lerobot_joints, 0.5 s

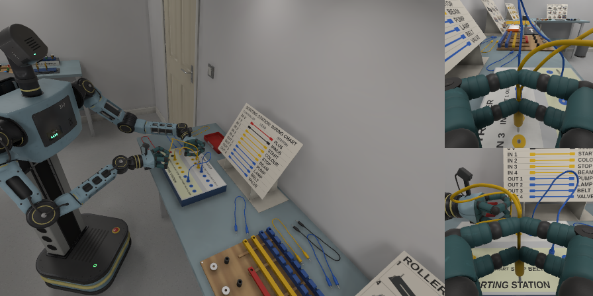R joints 30 17 -59 102 -24 -29 147, 549 100 178, 79 61 -7, 61 -79 0, 0, tips 19 -4 110, 19 6 110, -19 6 108, -19 -6 108. L joints 31 21 -5 60 106 -59 3, 661 201 133, 60 -79 -7, -80 -61 0, 0, tips 19 5 109, 19 -6 109, -19 -7 108, -19 7 108. Torso joints 693. Base. Camera 843 -740 862, -5 81 -58, 99 13 9
{"right_j1.pos": 29.7, "right_j2.pos": 17.3, "right_j3.pos": -59.3, "right_j4.pos": 102.2, "right_j5.pos": -24.0, "right_j6.pos": -29.2, "right_j7.pos": 146.9, "right_grip.pos": 0, "right_thumb_x.pos": 18.6, "right_thumb_y.pos": -4.1, "right_thumb_z.pos": 109.6, "right_index_x.pos": 18.6, "right_index_y.pos": 5.7, "right_index_z.pos": 110.2, "right_middle_x.pos": -18.6, "right_middle_y.pos": 6.1, "right_middle_z.pos": 108.0, "right_ring_x.pos": -18.6, "right_ring_y.pos": -6.5, "right_ring_z.pos": 107.6, "left_j1.pos": 30.5, "left_j2.pos": 21.2, "left_j3.pos": -5.3, "left_j4.pos": 59.8, "left_j5.pos": 105.8, "left_j6.pos": -59.0, "left_j7.pos": 2.8, "left_grip.pos": 0, "left_thumb_x.pos": 18.6, "left_thumb_y.pos": 4.7, "left_thumb_z.pos": 109.1, "left_index_x.pos": 18.6, "left_index_y.pos": -6.4, "left_index_z.pos": 109.0, "left_middle_x.pos": -18.6, "left_middle_y.pos": -6.6, "left_middle_z.pos": 108.2, "left_ring_x.pos": -18.6, "left_ring_y.pos": 6.6, "left_ring_z.pos": 108.0, "t1.pos": 692.8, "forward.pos": 0.0, "left.pos": 0.0, "turn_left.pos": 0.0}

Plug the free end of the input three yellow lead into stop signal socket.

{"right_j1.pos": 29.7, "right_j2.pos": 17.3, "right_j3.pos": -59.2, "right_j4.pos": 102.2, "right_j5.pos": -23.9, "right_j6.pos": -29.2, "right_j7.pos": 146.9, "right_grip.pos": 0, "right_thumb_x.pos": 18.6, "right_thumb_y.pos": 9.4, "right_thumb_z.pos": 96.4, "right_index_x.pos": 18.6, "right_index_y.pos": -15.5, "right_index_z.pos": 87.8, "right_middle_x.pos": -18.6, "right_middle_y.pos": -11.0, "right_middle_z.pos": 90.7, "right_ring_x.pos": -18.6, "right_ring_y.pos": 10.4, "right_ring_z.pos": 90.6, "left_j1.pos": 29.9, "left_j2.pos": 20.8, "left_j3.pos": -4.5, "left_j4.pos": 58.0, "left_j5.pos": 106.4, "left_j6.pos": -59.9, "left_j7.pos": 0.2, "left_grip.pos": 0, "left_thumb_x.pos": 18.6, "left_thumb_y.pos": -2.5, "left_thumb_z.pos": 102.9, "left_index_x.pos": 18.6, "left_index_y.pos": 3.9, "left_index_z.pos": 100.8, "left_middle_x.pos": -18.6, "left_middle_y.pos": 1.5, "left_middle_z.pos": 101.2, "left_ring_x.pos": -18.6, "left_ring_y.pos": -1.5, "left_ring_z.pos": 101.0, "t1.pos": 692.8, "forward.pos": 0.0, "left.pos": 0.2, "turn_left.pos": 0.0}
